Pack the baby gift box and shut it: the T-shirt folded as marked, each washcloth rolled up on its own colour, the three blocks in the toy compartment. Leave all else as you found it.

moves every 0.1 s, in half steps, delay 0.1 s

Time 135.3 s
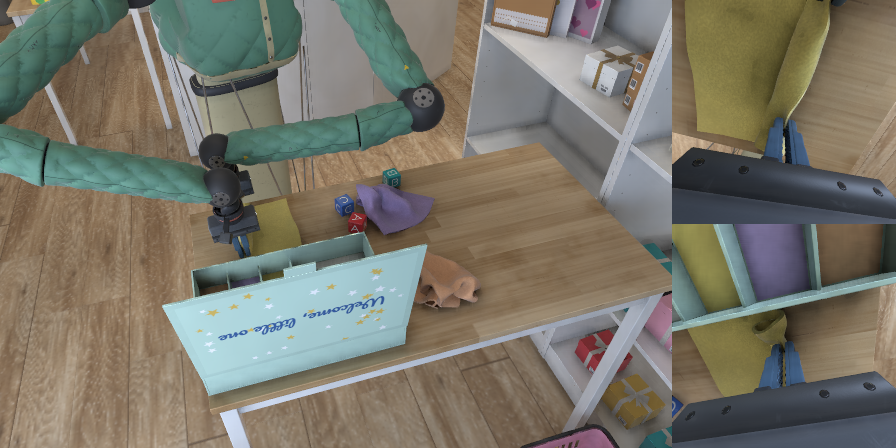C542 R428730478507600502403508476006e314625466 L424733514504600506404505472005e543665538

R512482505489500536500 L508482506489500536500e568514564
R512486505490500532500 L510486507490500532500e560512560
R514490504491500527500 L513490509493500527500
R516492506492500523500 L514492506494500522500
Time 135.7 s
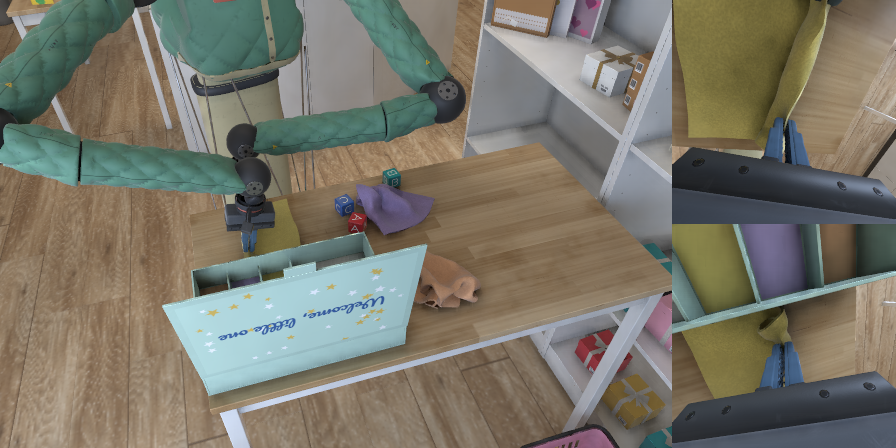C542 R431725479480598495405479476004e335623458 L426730516476597498407477473005e559668554

R519492507494500522500 L516494504494500522500
R518494505494500522500 L517494508494500522500
R518496505494500522500e577502487 L519496507494500522500
R517498510492500525500e584504489 L518498505492500525500
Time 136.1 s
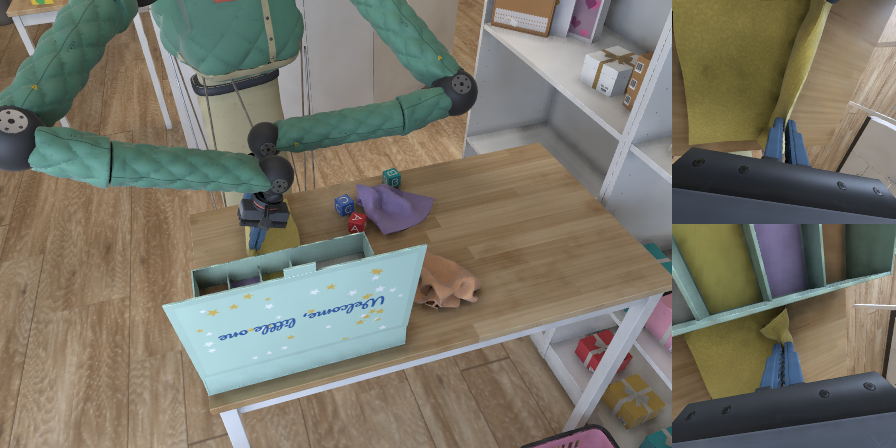C542 R435724479466594491409465477004e346624456 L428729516463593494411463474005e566670562

R517502510492500529500e589510492 L519502507491500527500
R517504508492500529500 L517506508492500529500
R517508508492500529500 L515510508492500529500
R517512508492500529500 L516512506492500529500
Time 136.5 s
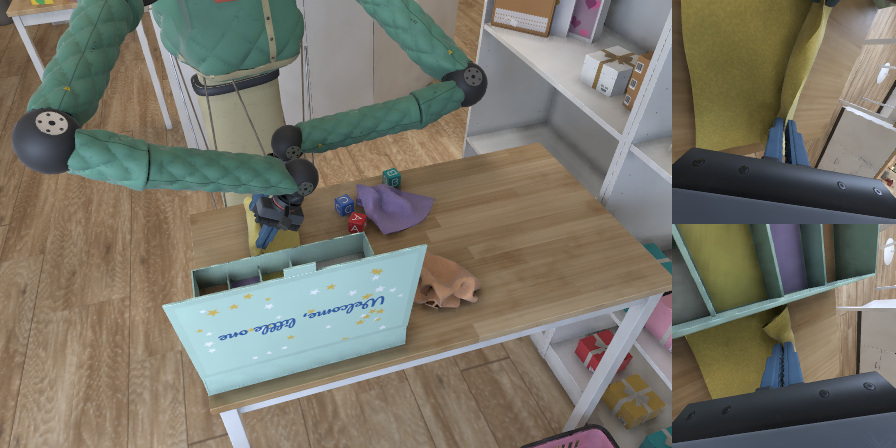C542 R439725481448584486418446480004e363625454 L432730517445583489420445476005e575672576

R514514506492500529500e597508504 L516514506492500529500e530496554
R509508504495500518500e571496503 L510510506495500518500
hold
L496498501
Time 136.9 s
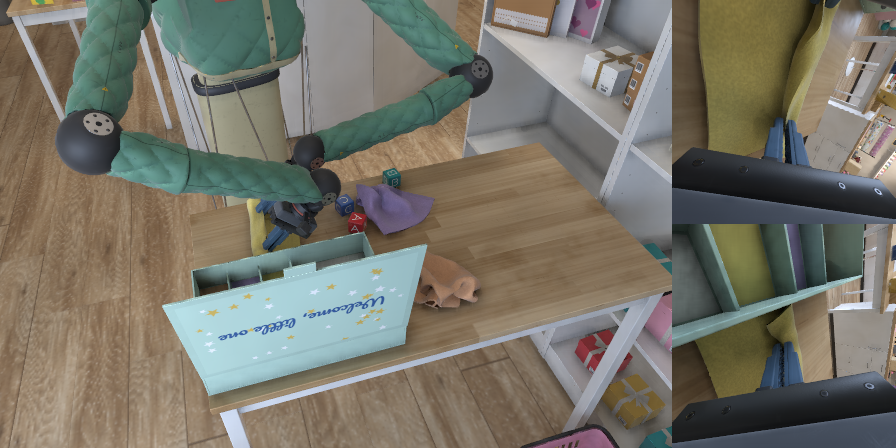C542 R443727482433572482430431483004e380626455 L435732518431571485432430480005e581673588

L496498499500500500500
R496498501 L496498501
hold
hold
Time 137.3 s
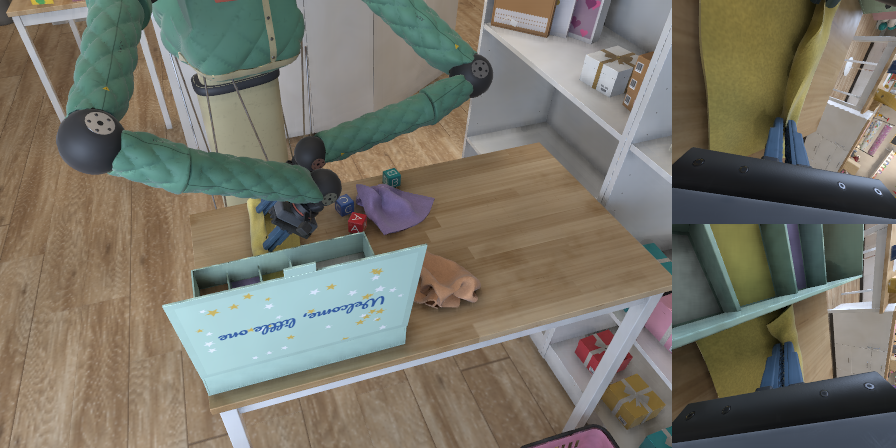C542 R443727482434573482429431483004e380626455 L435733518431571485432429480005e581673588

hold
hold
hold
hold
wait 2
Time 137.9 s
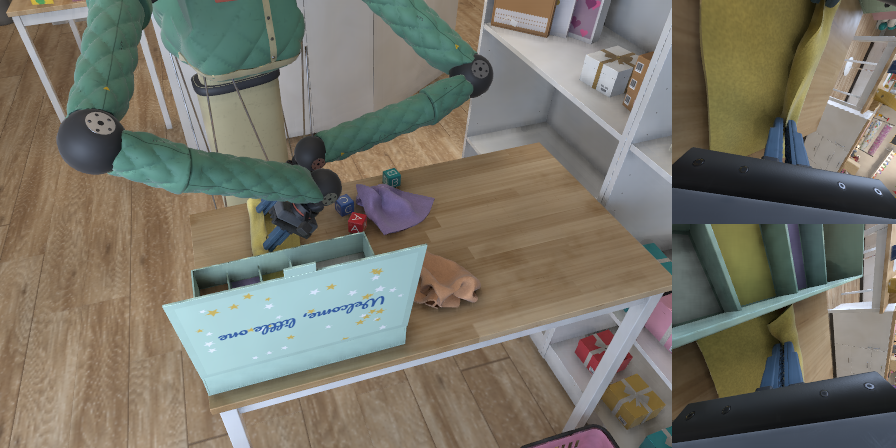C542 R443727482434573482429431483004e380626455 L435732518431571485432429480005e581673588

R496494501498500501514 L496494501500500500506
R494492502498500501518 L494492500500500500517
R494490502 L493490498
R496490501 L494490500
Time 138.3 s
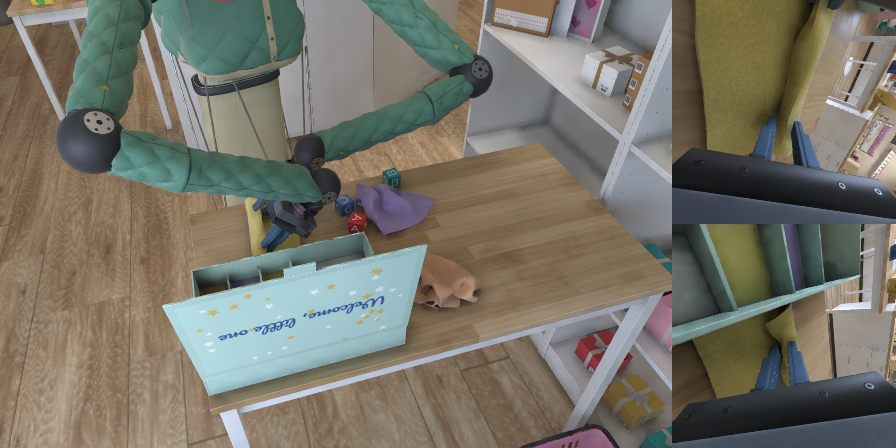C542 R442727482434572482429431484021e380626455 L434732517431571485432429480022e581673588

R502492501502500499500 L501492504499500498500
R509494504501500498500 L508496506501500496500
R514494506501500496500 L512496507501500496500
R512494505501500496500 L512496505501500496500
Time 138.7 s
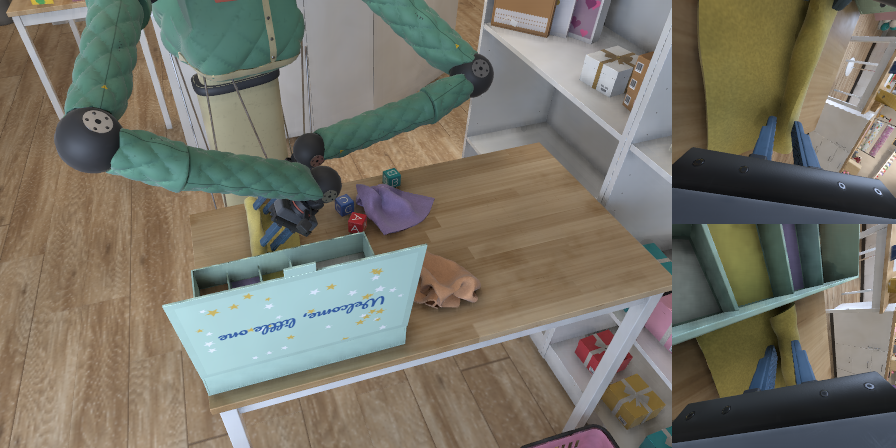C542 R444725482434573482429432483022e380625454 L435731518432572485431431480022e581672588

R509494504501500496500 L510494506501500496500
R505492503502500493500 L505492505502500493500
R502488501505500482500 L503488503505500482500
R501484502508500471500 L501484502508500471500
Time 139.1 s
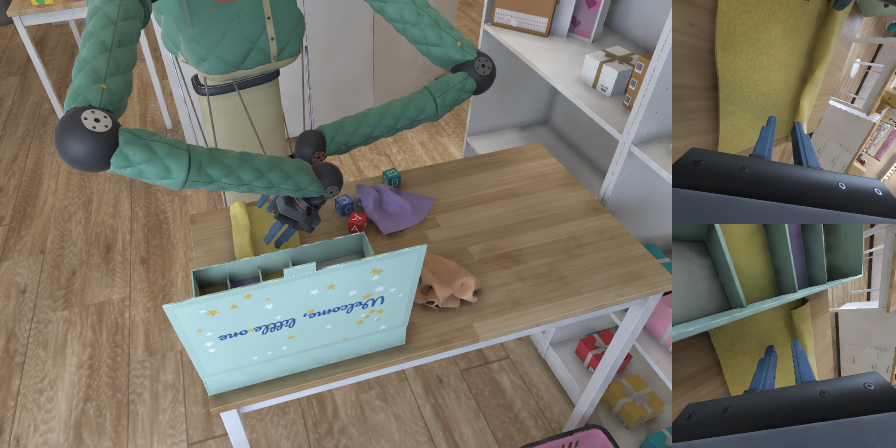C542 R446724483438577483425436482022e379625454 L438730519436575486428434478022e582671588

R498476501509500464500 L499478502511500464500e478472423
R498474501510500462500 L499476502510500462500
R501476502510500462500 L499478502510500462500
R499484502511500464500 L497484503511500464500
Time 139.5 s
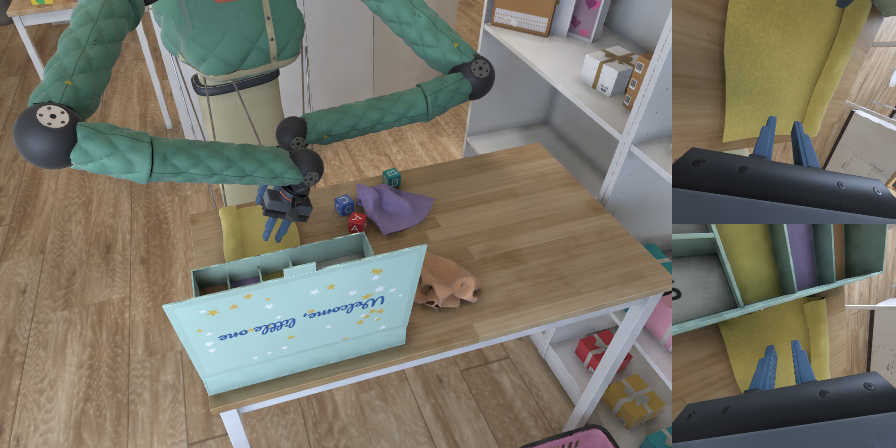C542 R445720482460591489412459478022e363622453 L439725519457590492414456475022e578666574

R494490502511500464500 L492490500511500464500
R487496499509500466508 L487496497511500464508
R478498496509500466500e406500520 L478498496511500464500e431478409
R471496494509500466500 L471496494511500464500
